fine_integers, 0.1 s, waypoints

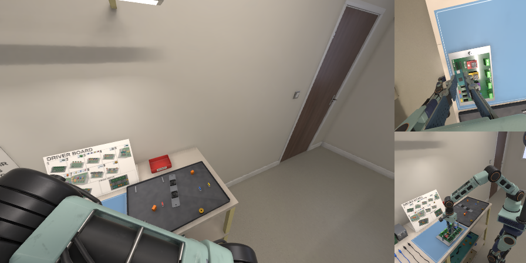R 379 470 107, 0 0 -100, 100 6 0, 20. Base. Camera 1 96 742, 78 -38 -51, -44 -90 0
37880,46970,10692,21512,22880,19,1970,0,0,0

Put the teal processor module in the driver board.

37780,48209,8370,22134,22289,19,0,-8,-8,0
